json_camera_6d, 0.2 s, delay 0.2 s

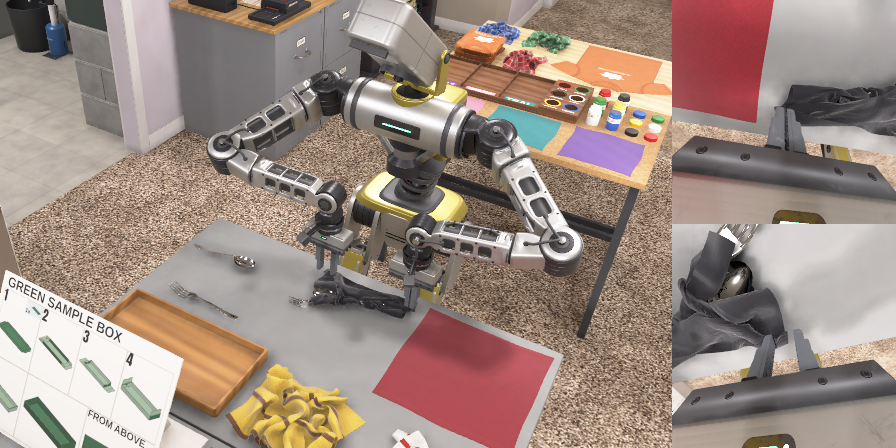R -23 106 1718, -5 80 60, -86 -34 39, 28. L 176 182 1623, -5 80 60, -86 -34 39, 2. Base. Camera 1952, 5 -80 -59
{"right": {"position": [-0.023, 0.106, 1.718], "rotation": [-0.515, 0.491, -0.702, -0.856, -0.342, 0.388], "gripper": 0.028}, "left": {"position": [0.176, 0.182, 1.623], "rotation": [-0.515, 0.495, -0.700, -0.856, -0.340, 0.389], "gripper": 0.002}, "base": [0.000, 0.000, 0.000]}

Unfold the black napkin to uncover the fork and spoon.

{"right": {"position": [-0.023, 0.100, 1.714], "rotation": [-0.516, 0.491, -0.702, -0.855, -0.343, 0.388], "gripper": 0.028}, "left": {"position": [0.176, 0.182, 1.623], "rotation": [-0.515, 0.495, -0.700, -0.856, -0.340, 0.390], "gripper": 0.004}, "base": [0.000, 0.000, 0.000]}
